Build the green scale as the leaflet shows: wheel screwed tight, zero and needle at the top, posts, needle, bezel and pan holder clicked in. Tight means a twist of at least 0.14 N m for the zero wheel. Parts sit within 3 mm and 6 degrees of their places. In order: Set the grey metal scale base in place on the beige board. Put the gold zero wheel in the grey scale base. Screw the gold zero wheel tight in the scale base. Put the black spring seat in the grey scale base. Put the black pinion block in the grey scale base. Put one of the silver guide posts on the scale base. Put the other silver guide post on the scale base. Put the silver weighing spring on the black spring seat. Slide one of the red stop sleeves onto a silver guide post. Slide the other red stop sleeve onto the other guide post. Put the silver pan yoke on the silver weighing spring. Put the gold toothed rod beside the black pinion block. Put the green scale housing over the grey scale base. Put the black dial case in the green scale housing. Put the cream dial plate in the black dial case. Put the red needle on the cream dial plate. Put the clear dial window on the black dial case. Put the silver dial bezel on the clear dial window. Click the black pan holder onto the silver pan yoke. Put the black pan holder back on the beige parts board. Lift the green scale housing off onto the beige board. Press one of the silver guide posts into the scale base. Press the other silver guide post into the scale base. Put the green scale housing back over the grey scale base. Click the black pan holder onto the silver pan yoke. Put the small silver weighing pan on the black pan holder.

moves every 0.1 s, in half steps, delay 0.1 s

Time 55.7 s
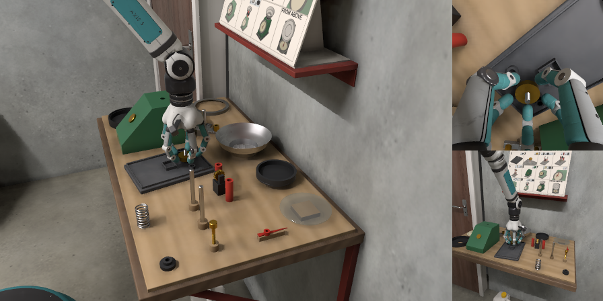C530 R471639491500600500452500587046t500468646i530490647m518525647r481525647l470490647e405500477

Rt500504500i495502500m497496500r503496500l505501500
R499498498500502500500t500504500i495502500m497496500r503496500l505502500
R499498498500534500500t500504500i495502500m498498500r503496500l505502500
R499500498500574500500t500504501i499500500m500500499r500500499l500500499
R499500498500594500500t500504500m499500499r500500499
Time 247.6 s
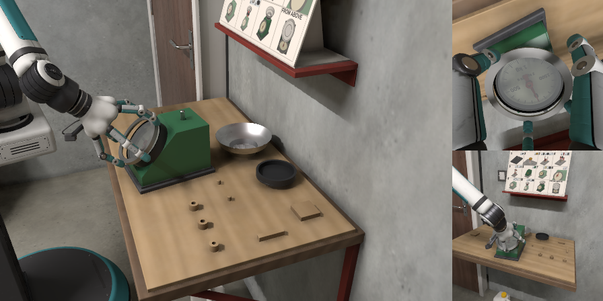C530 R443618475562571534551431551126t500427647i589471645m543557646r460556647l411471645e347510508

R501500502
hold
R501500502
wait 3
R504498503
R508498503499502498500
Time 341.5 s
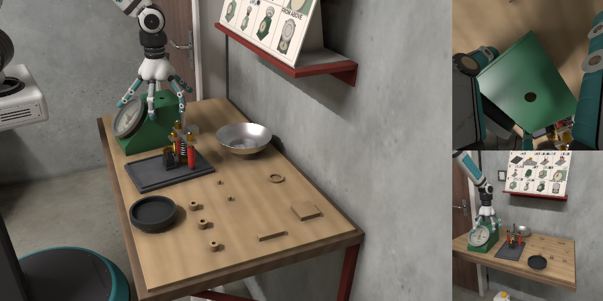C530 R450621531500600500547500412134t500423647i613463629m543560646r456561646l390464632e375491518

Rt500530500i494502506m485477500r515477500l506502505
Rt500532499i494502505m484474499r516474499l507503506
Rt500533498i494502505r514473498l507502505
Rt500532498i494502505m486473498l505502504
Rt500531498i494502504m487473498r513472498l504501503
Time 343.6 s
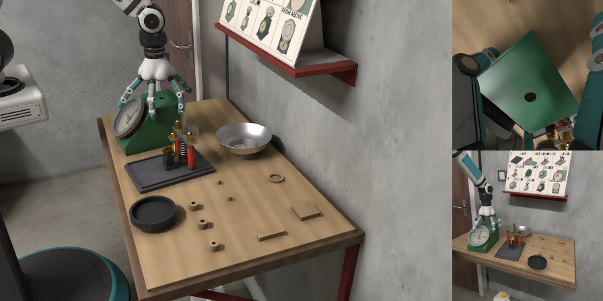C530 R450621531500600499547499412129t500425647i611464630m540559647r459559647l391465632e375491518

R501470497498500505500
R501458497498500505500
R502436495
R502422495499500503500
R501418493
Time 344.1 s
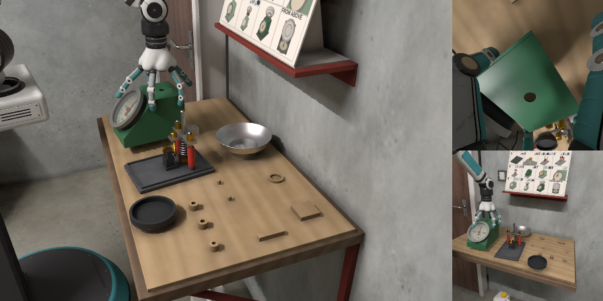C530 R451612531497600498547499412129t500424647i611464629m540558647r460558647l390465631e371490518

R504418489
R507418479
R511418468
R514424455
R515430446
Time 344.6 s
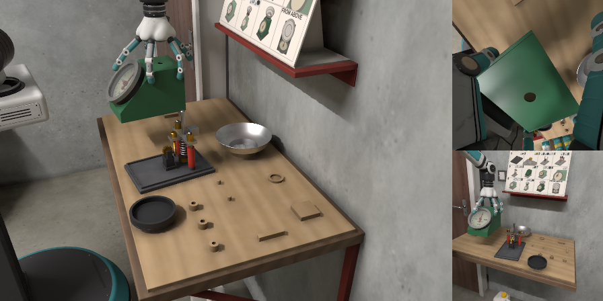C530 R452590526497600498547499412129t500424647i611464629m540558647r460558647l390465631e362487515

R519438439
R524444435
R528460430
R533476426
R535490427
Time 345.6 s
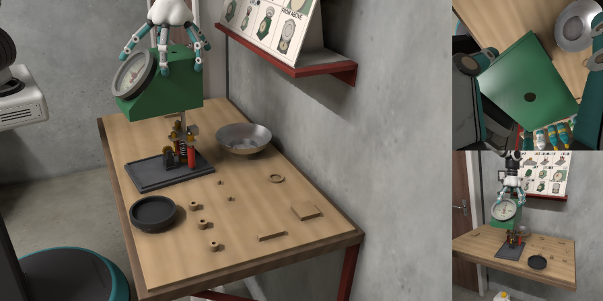C530 R468575492496600498547500412129t500424647i611464629m540558647r460558647l390465631e372490508

R505496484
R500494496
hold
hold
hold
hold
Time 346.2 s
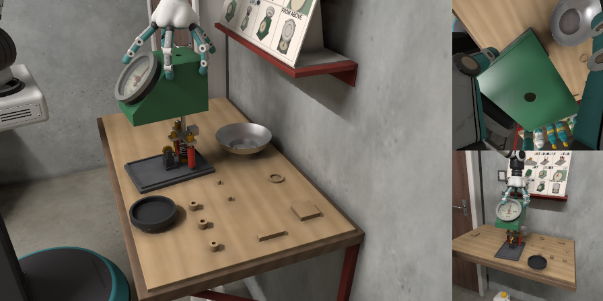C530 R471575487497600498547499412129t500424647i611464629m540558647r460558647l390465631e375491507

R496506500498498501500
R494520501
R494534501498498501500
R496542500
R497548499
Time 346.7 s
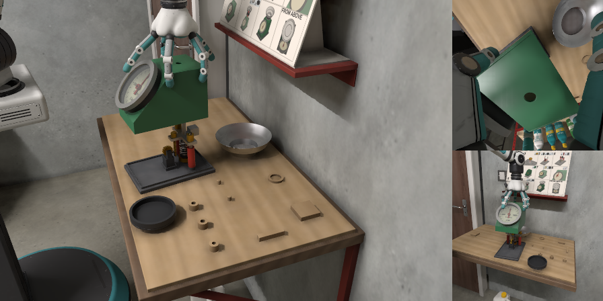C530 R470581488497600497548499413129t500424647i611464629m540558647r460558647l390465631e375491507

R497552499
R497552499
R497554499
R498552501
R496552500
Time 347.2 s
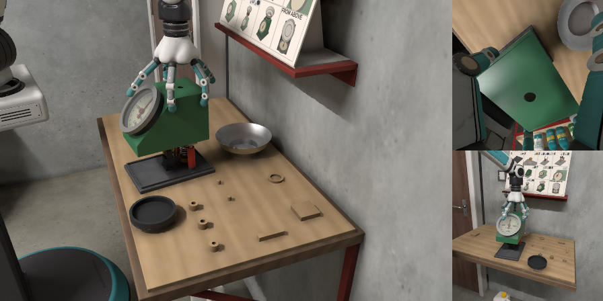C530 R470597487497600497548499413129t500424647i611464629m540558647r460558647l390465631e380493506

R496546500
R497540499
R498530501
R498518501
R496506500
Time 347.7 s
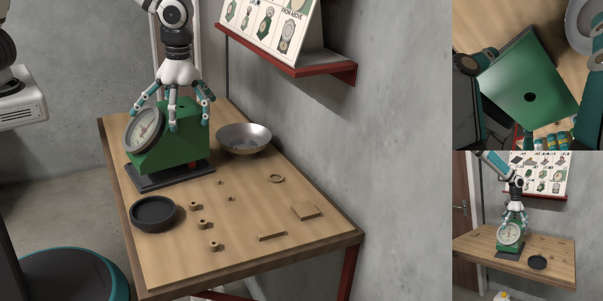C530 R470609488497600497548499413128t500424647i611464629m540558647r460558647l390465631e385496505

hold
hold
R498496501
hold
R500496500500500500500
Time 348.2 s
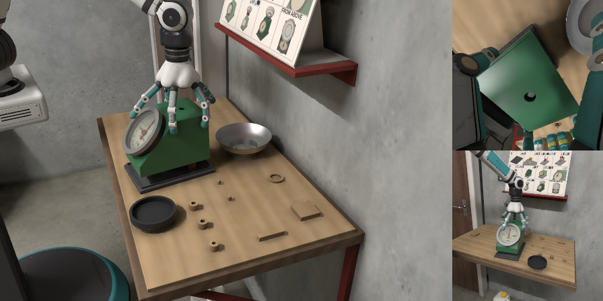C530 R470610488497600497548498413128t500424647i611464629m540558647r460558647l390465631e385496505

R500496500
R498498501
R498500501
R497500499
R497498499
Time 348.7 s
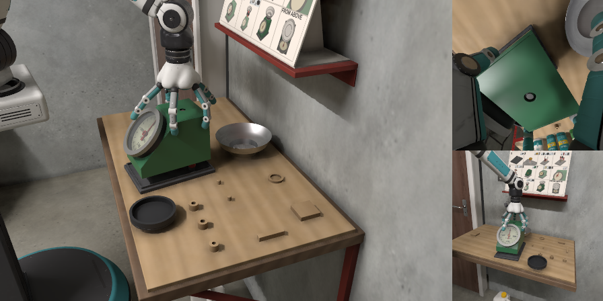C530 R470611488498600497548498413128t500424647i611464629m540558647r460558647l390465631e385496505

hold
hold
R498502501
R498508501
R496510500
R496508500
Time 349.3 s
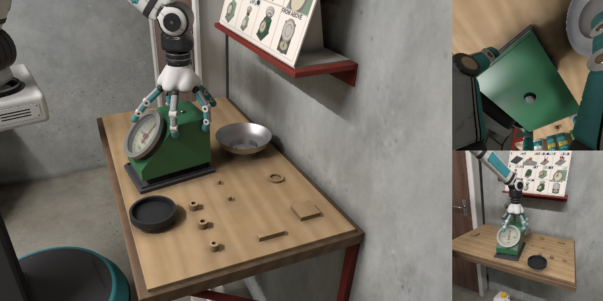C530 R471613488498600497548498413128t500424647i611464629m540558647r460558647l390465631e386497505

R497508499
R497506499
R497502499
hold
hold
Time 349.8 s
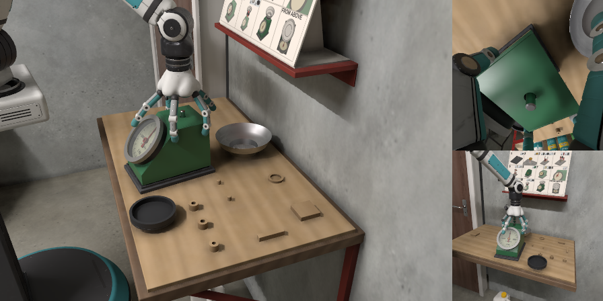C530 R470616488498600497548498413128t500424647i611464629m540558647r460558647l390465631e387497505

hold
R498496501
R498498501
R498500501
R498500501
R497500499
R497500499
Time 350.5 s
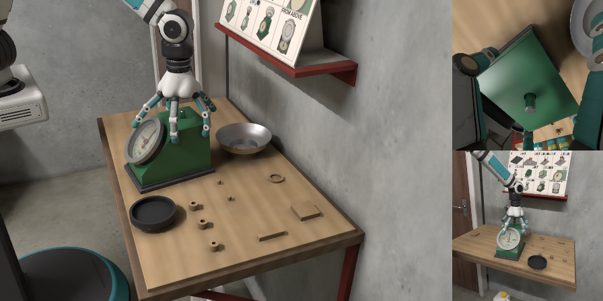C530 R470616488498600497548498413128t500424647i611464629m540558647r460558647l390465631e388498505

R498500501
R498500501
hold
R497498499
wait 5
R499500498500500500500t500515501m495488500r505488500l499500499
Rt500499500m500500501r500500501l500501500
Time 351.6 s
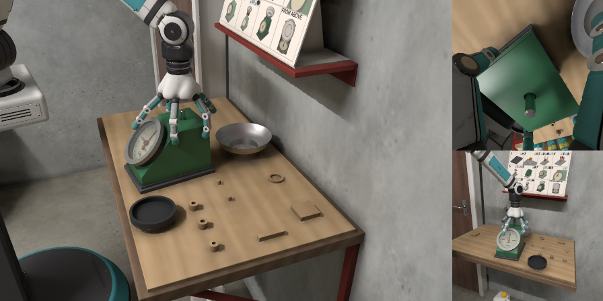C530 R470618488498600497548498412128t500424647i611464629m540558647r460558647l390465631e389498504

R497500499500500500500m500501500r500501500l500500501
R497500499m501501500r499501500l500500501
Rt500501500l501500500
Rt500500501m501500500r499500500l500500499
Rt500496500m504504500r496504500l500500499
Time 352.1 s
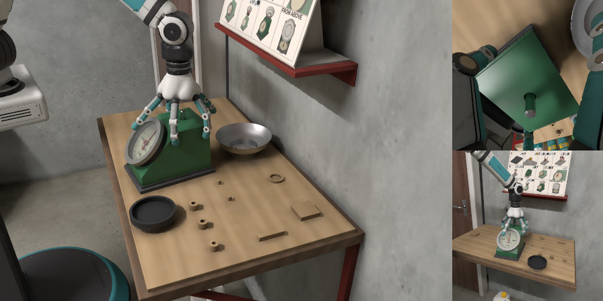C530 R470618488498600497548498412133t500421646i611464629m540560647r459560647l390465632e389498504

Rt500494500i501500500m508508500r492508500l498499498
Rt500491500m509509500r492509500
Rt500495501m508509499r492509499l499499500
Rt500495500
Rt500498500m503503500l499499499
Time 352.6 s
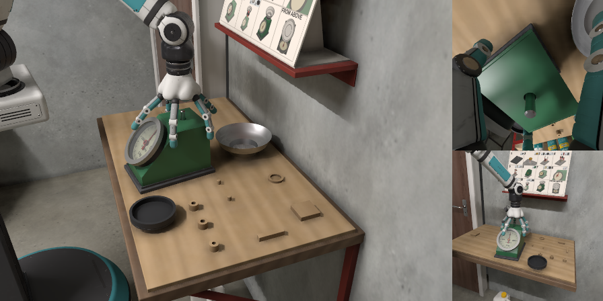C530 R470618488498600497548498412157t500412646i613463629m550570647r450570647l389464630e389498504

Rr499501500
hold
Rl499500499
hold
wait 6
R497484499
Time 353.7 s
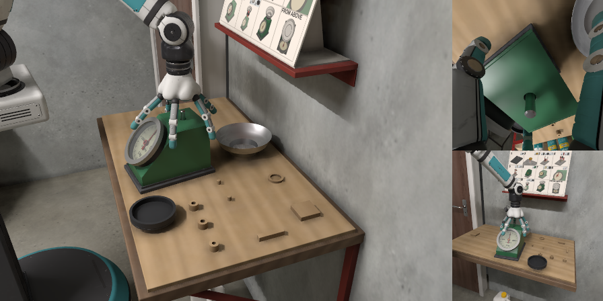C530 R470618488498600497548498412158t500410646i612463629m553573647r447573646l388464629e389498504

R497468499
R497452499
R496446496
R488454477
R479468452503500501500
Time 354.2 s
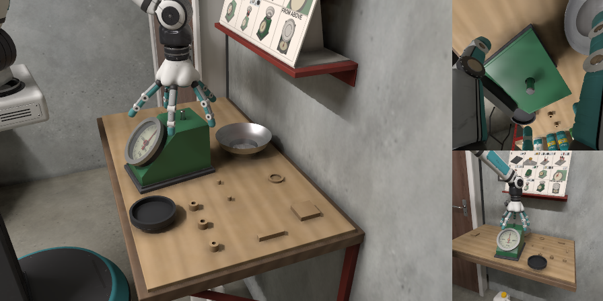C530 R470608487498600497548498413158t500410646i612463629m553573647r447573646l388464629e384496505

R467478425504502500500
R462484405505502502500
R462498396
R468514395
R475532399500502500500
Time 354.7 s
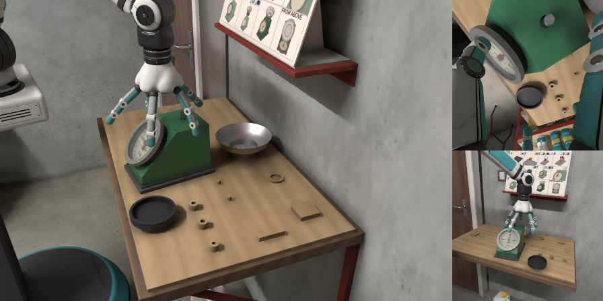C530 R461604464497600500548502412158t500410646i612463629m553573647r447573646l388464629e380494499

R479546403
R487558410499502498500
R491568418
R497578430498502496500
R500582446498502496500
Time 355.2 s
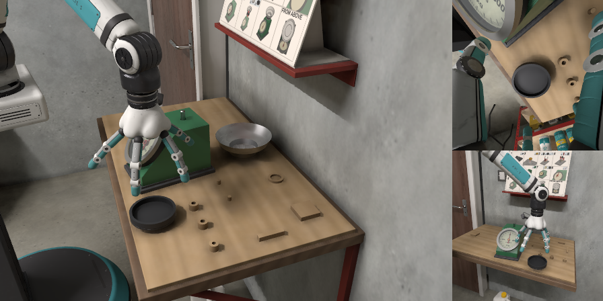C530 R457620439498600501546502411158t500410646i612463629m553573647r447573646l388464629e386501486

R502570468498502496500
R500554487
R501528497
hold
hold
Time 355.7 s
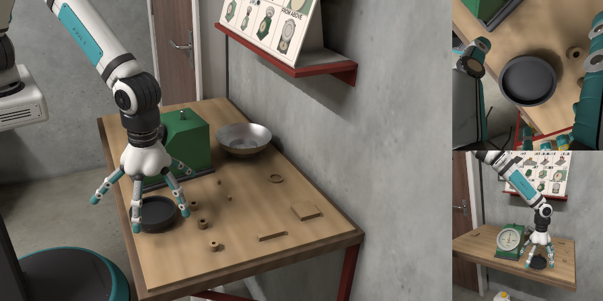C530 R458635432500600501545501411158t500410646i612463629m553573647r447573646l388464629e392509478

hold
hold
hold
R497498504
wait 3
R499512503499500498500t500504500m498497500r502497500
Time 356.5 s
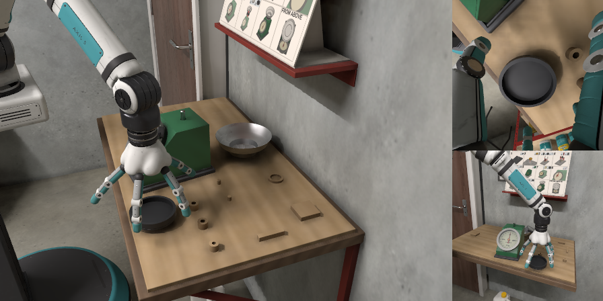C530 R458634433500600500545500411158t500410646i612463629m553573647r447573646l388464629e392509478

R499528503t500506500m497496500r503495500
R497534504
R498528501t500504500m498497500r503496500
R498514501t500503500m498497500r503496500
Rt500503500m498497500r503496500
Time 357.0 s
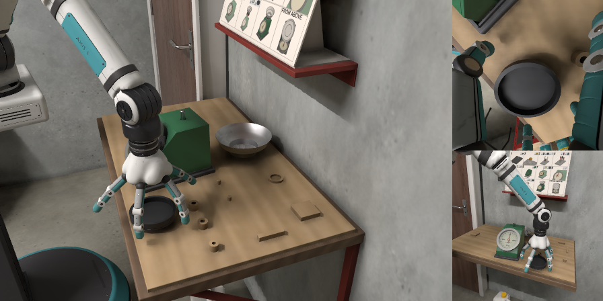C530 R458641433500600500545500411152t500416647i612463629m550568647r451567647l388464629e395511477

Rt500503500m498497500r503496500
Rt500503500m498497500r503496500
Rt500503500m498497500r503496500
Rt500503500m498497500r503496500
Rt500503500m498497500r503496500
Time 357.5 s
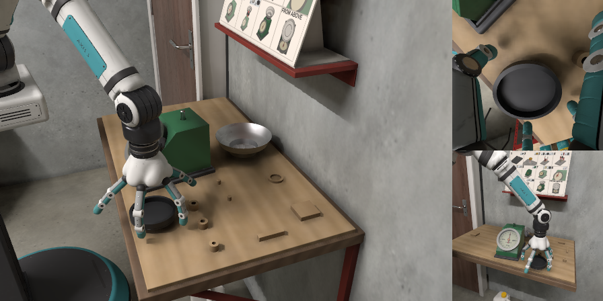C530 R458641433501600500545500411139t500422647i612463629m546563647r456561647l388464629e395512477

Rt500503500r503496500
Rt500503500m498497500r503496500
Rt500503500r503496500
Rt500503500m498497500r503496500
Rt500504500m498497500r503496500
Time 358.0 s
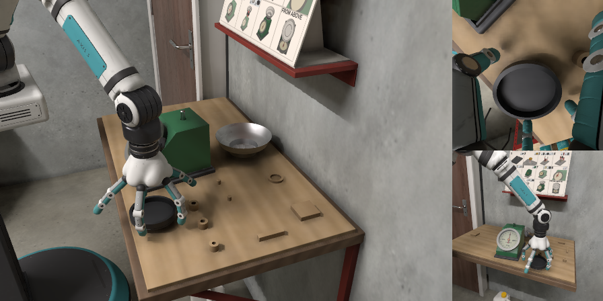C530 R458641433501600500545500411128t500426647i612463629m543560647r460555647l388464629e395512477

Rt500504500m498497500r503496500
Rt500504500m498497500r503496500
Rt500503500m498497500r503496500
Rt500503500m498497500r503496500
Rt500503500m498497500r503496500
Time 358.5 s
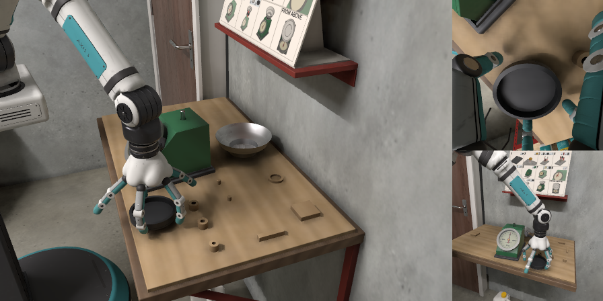C530 R458641433501600500545500411116t500432647i612463629m541556647r464549647l388464629e395512477

Rt500504500m498497500r503496500
Rt500504500m497497500r503496500
Rt500504500m497497500r503496500
Rt500503500m497497500r503496500
Rt500503500m498496500r503496500
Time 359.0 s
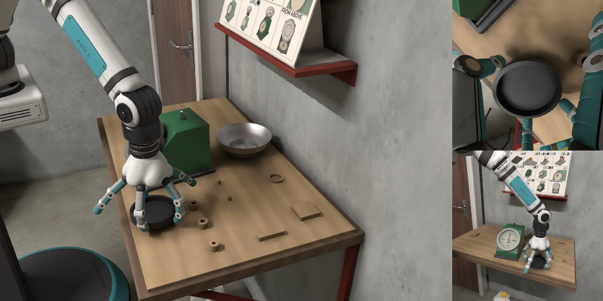C530 R458641433501600500545500411104t500437647i612463629m537552647r468544647l388464629e395512477

Rt500499500m498496500r500500499
Rm498496500r499500500
Rm497496500
Rm497496500
Rm497496500
Rm497496500
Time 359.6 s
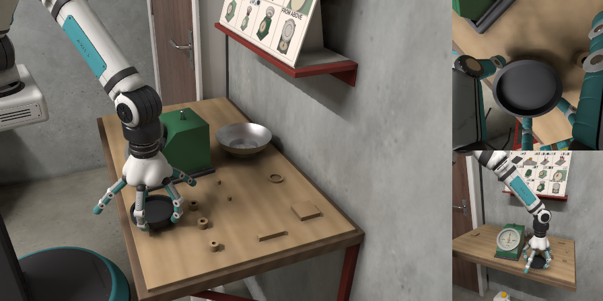C530 R458641433501600500545500411099t500437647i612463629m533545647r468544647l388464629e395512477

Rt500506500i499500501r503497500l501500501
Rt500513499i495502504m495493498r506492498l503501503
Rt500519498i494502505m492489497r509488497l505502505
Ri494502505m492488497l506502505
Rt500519498i494502505m491487498r509487498l506502505
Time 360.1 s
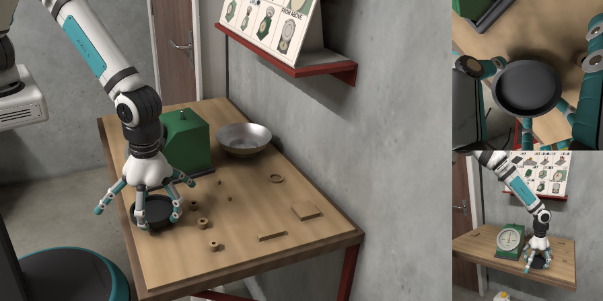C530 R458642433501600500545500411095t500439646i609465633m532544647r469542646l390464631e395512477

Ri494502505l506502505
Ri494502504l506502504
Rt500518498i494502504l506502504
Ri493502504l506502504
Ri493502504l507502504
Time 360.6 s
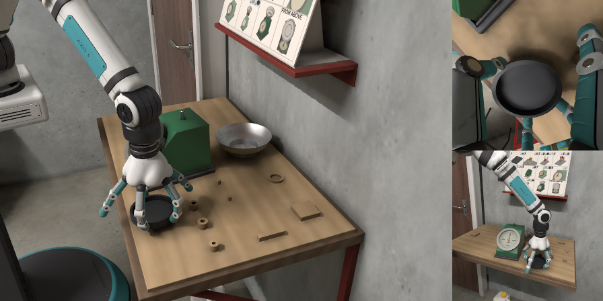C530 R458642433501600500545500411095t500439647i600468639m531544647r470542647l399467639e395512477

Rt500517498i493502504m492487497r508487497l507502504
Ri493502503r508488497l507502504
R498496501l506502503
R498492501
hold
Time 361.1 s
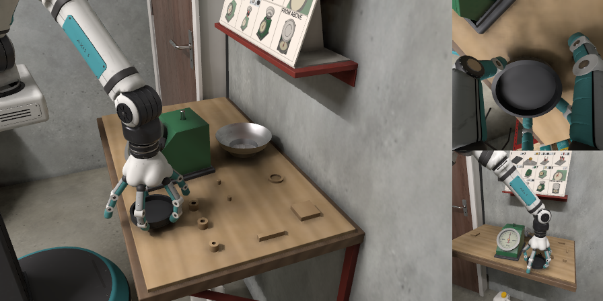C530 R458641433501600500545500411095t500439647i590471644m532544646r470542647l408470644e395512477

Rt500516498i500500501m493488498
hold
Rr507488498
R498496501
hold
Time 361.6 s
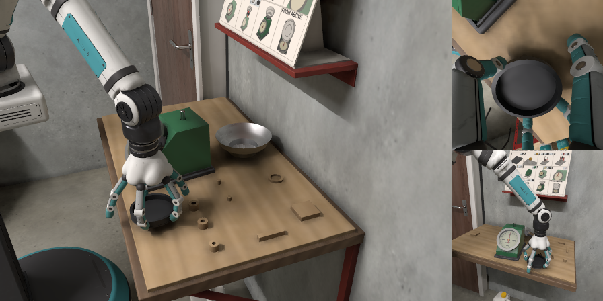C530 R458641433501600500545500411095t500439646i589471645m532543646r470542647l411471645e395511477

hold
hold
R496496502
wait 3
R498502501
R498504501
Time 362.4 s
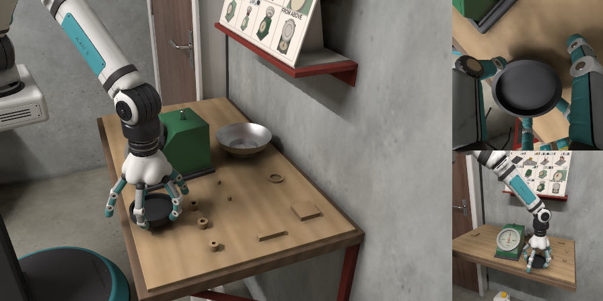C530 R458640433501600500545500411095t500439646i589471645m532543646r470542647l411471645e394511477

R498504501
R499502503
hold
hold
hold
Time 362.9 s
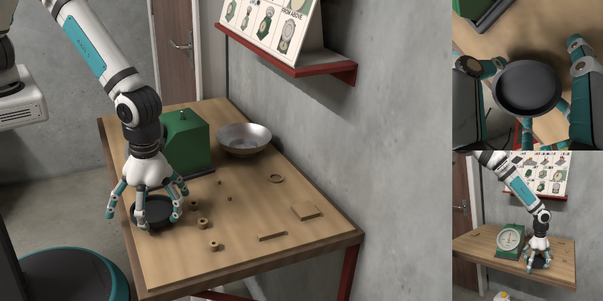C530 R458642433501600500545500411095t500439646i589471645m532543646r470542647l411471645e395512477

hold
R498500501
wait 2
Rt500509499m496494499r503494499
R496500502t500501500m500500501r500500501
Rt500499500m500501500r500501500
Rr500501500
Rt500499500m500500499r499500499
R498500501t500499500m501500500r499501500
Rt500495500i502500499m503504500r497504500l498500499
Rt500492500i512496493m507510500r493509500l488496494
Ri516495490m507510500r492511500l487496492
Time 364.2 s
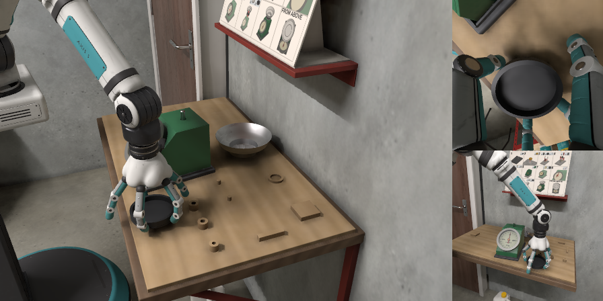C530 R458642433501600500545500411101t500436646i589471645m534546647r468545647l410471645e395512476

Rt500497500i516495489m504506500r494508500l487496492
Ri512496491l489496492
Rt500502500i509497493l489496492
Ri506498495
Rt500502500l496499496
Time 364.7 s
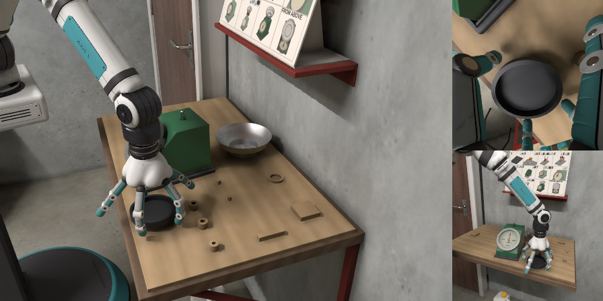C530 R458642433501600500545500411121t500430646i610464632m540555647r460555647l391465633e395512476

hold
Ri502499498l497499497
Rl498499498
Ri502499498
Rl497499497
R497498504t500504500m498497500r502498500
R496496506t500505500m497496500r503496500
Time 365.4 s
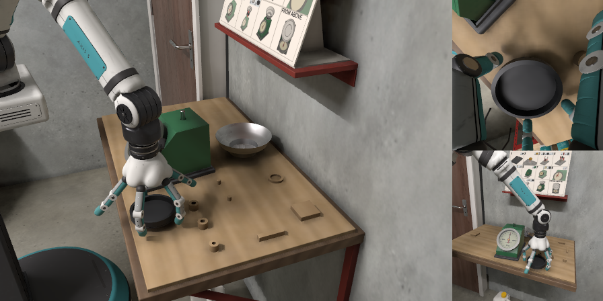C530 R458642433501600500545500411120t500432646i613463629m540555647r460555647l390464632e395512476

R496496506t500505500l498499498
Rm497496500r503496500
Rt500502500m497496500r503496500
Rm497496500r503496500
Rt500502500m497496500r503496500
Rt500503500m497496500r503496500l499500499
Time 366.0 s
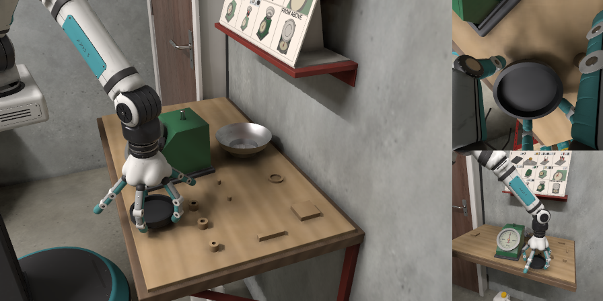C530 R458642434501600500545500411104t500438646i613463629m535548647r465548647l388463630e395511477

Rt500504500m497496500r503496500
Rt500505500m500499500r503496500
Rt500499500r503496500
Rt500506500i499501501m497495500l499500499
Rt500512499i496501504m493490499r505492499l502501501
Rt500519498i493502506m490487498r508489498l505502504
Ri494502505r508488498l506502505
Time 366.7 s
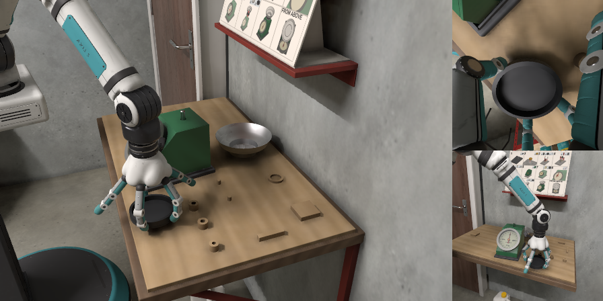C530 R458642434501600500545500411097t500440647i612464630m533545647r468544647l390465632e395511477

Rt500518497i494502505m490486497r509487497l505501504
Ri494502505
Ri494502505l501500501
Ri494502504
Ri497501502l501501501
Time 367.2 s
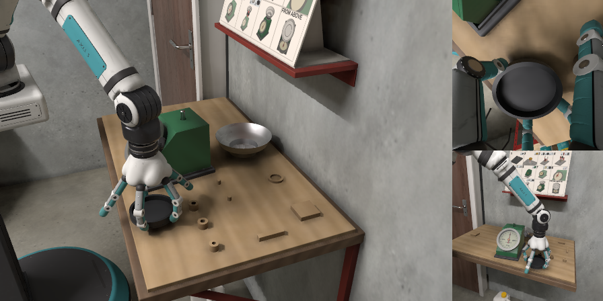C530 R458642434501600500545500411096t500442646i603466638m532545647r468544647l399467639e395511477

R500486504
R503470510i497501502
R508446521
R514426533
R519412544500498500500
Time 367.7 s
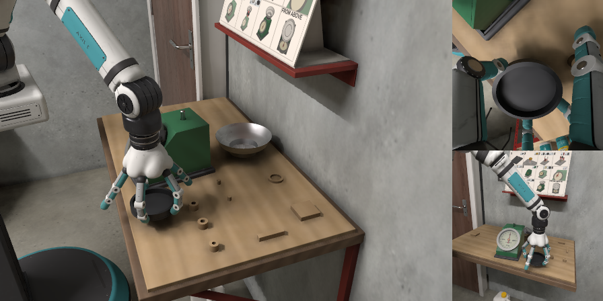C530 R459636436501600500545500411096t500442646i597468641m532545647r468544647l400468640e393508480

R521410548
R521412552503498501500
R521416556
R519422566
R516434577500498500500
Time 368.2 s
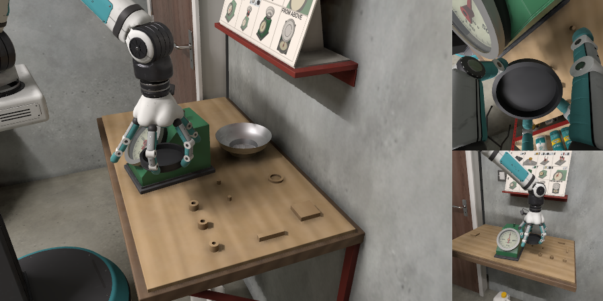C530 R465613449501600500547500412096t500442646i596468642m532545647r468544647l400468640e386500490

R513446585
R512456588
R510468580
R506482562
R502492537
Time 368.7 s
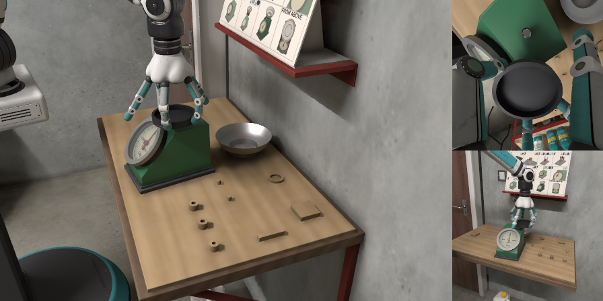C530 R469599471501600500547500412096t500442646i596468642m532545647r468544647l400468640e381494500

hold
R498498501m491486497r510488497
hold
hold
hold
